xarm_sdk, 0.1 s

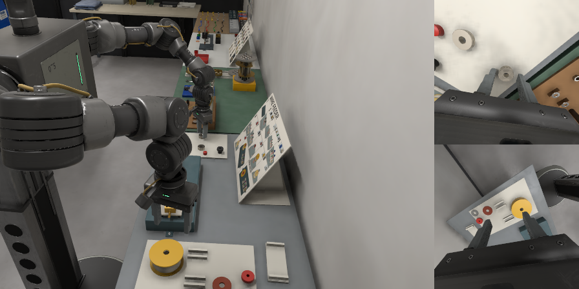R 485 -301 1113, 0 0 -100, -97 24 0, 66. L 463 502 883, 0 0 -100, -56 83 0, 45. Camera 613 -855 1705, -5 84 -54, 100 8 4
right.set_servo_cartesian([485.2, -300.5, 1113.0, 179.9, 0.0, -104.2])
right.set_gripper_position(512)
left.set_servo_cartesian([462.7, 501.6, 883.2, 179.7, -0.1, -145.7])
left.set_gripper_position(348)

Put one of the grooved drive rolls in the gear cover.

right.set_servo_cartesian([485.2, -300.9, 1112.8, 179.9, 0.0, -104.3])
left.set_servo_cartesian([463.3, 500.7, 877.2, 179.8, 0.0, -145.7])
